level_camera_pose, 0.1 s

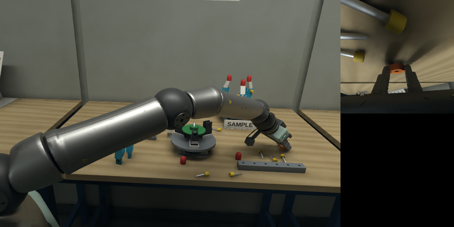R 438 445 834, 65 70 28, -39 0 92, 29. Base. Camera 465, 1 37 93, 100 -3 0
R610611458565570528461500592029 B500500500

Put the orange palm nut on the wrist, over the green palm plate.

R602607458567570524466500594001
